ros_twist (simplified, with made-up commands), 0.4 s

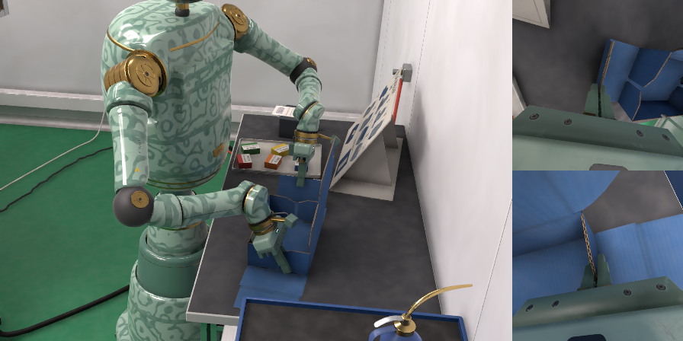R 457 -214 868, 48 7 -88, 16 -99 1, 3. L 360 108 916, 7 -29 -95, 19 -93 30, 2. Base. Camera 920 -1424 1912, -36 78 -51, 90 43 3

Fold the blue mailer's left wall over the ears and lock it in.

right_twist: {linear: {x: 0.000, y: 0.000, z: 0.000}, angular: {x: 0.00, y: 0.00, z: 0.00}}
right_gripper: {position: 0.000}
left_twist: {linear: {x: 0.004, y: -0.039, z: 0.042}, angular: {x: 0.50, y: 0.13, z: 0.00}}
left_gripper: {position: 0.000}
cmd_vel: {linear: {x: 0.000, y: 0.000}, angular: {z: 0.000}}
